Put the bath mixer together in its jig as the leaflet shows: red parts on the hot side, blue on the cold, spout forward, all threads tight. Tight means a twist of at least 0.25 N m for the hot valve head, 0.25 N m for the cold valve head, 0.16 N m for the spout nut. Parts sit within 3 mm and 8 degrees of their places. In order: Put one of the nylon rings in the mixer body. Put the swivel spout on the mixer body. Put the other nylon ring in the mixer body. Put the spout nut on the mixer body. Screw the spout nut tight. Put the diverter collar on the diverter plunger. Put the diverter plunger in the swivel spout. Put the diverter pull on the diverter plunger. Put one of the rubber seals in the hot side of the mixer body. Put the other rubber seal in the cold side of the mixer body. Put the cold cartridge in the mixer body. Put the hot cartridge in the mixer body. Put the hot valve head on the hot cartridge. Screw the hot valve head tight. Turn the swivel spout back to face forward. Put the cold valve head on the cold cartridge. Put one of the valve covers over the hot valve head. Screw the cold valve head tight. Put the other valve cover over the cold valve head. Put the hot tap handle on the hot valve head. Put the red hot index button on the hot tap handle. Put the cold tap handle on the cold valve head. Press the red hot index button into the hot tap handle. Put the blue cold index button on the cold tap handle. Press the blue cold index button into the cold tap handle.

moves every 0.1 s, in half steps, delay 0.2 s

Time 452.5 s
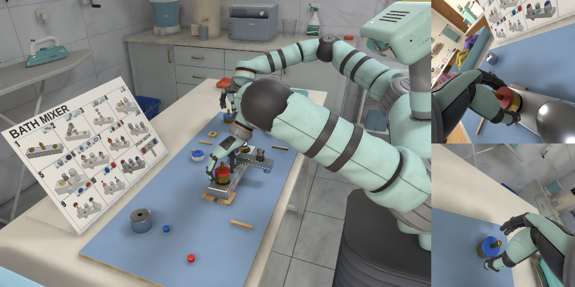C530 R509630545500600500450500587061t512502605i520576606m506576605e595567525 L501628433501600499580500561050t513492605i520430606m505429605e522554377

hold
hold
hold
hold
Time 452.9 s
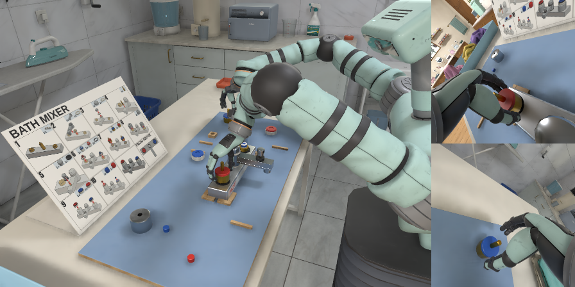C530 R509629545500600500450500587061t512502605i520576606m506576605e594567525 L501627433500600500576500565050t513492605i520430606m505429605e526549381

L504496499
hold
hold
Li500499500m500501500
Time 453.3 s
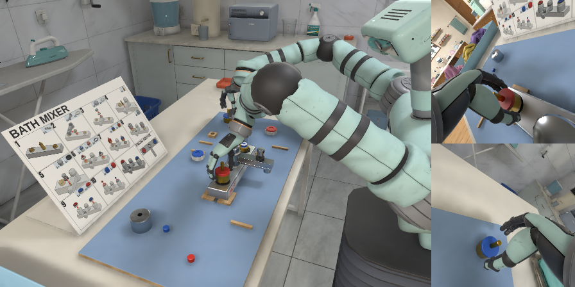C530 R509629545500600500450500587061t512502605i520576606m506576605e595567525 L501627433500600499576500565050t513492605i520430606m505429605e526549381

Lt500496500i500503500m500505500
hold
Lt500496500i500504500m500505500
Lt500496500i500505500m500505500
Lt500496500i500505500m500501500
Lt500496500i500506500
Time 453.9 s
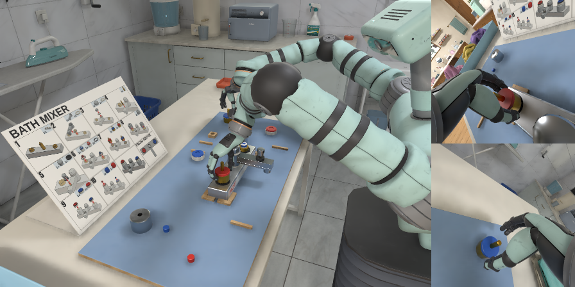C530 R509629545500600500450500587061t512502605i520576606m506576605e594567525 L501627433500600499576500565043t513489605i520433606m505434606e526549381

Lt500495500
Lt500498499i500502499m500503499
Lt500491498i499506498m500506498
Lt501484497i499510498m500510498
Lt501481496i499511498m500510498
Lm500510498
